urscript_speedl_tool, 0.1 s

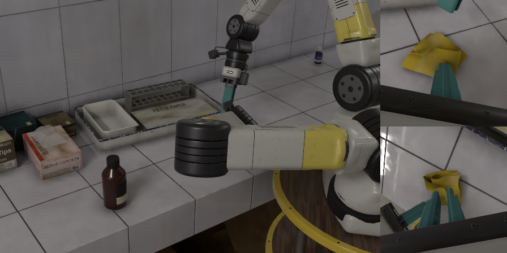R 118 747 1445, -18 92 -35, 28 39 87, 14. L 132 821 1366, 0 70 71, 100 1 -1, 0. Camera 841, 1 48 88, 100 -2 0

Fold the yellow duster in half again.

speedl(in_tool([0.002, -0.029, 0.024, -0.15, -0.10, -0.65]), a=5) # right
rq_move(207) # right
speedl(in_tool([0.000, 0.000, 0.000, 0.00, 0.00, 0.00]), a=5) # left
rq_move(254) # left
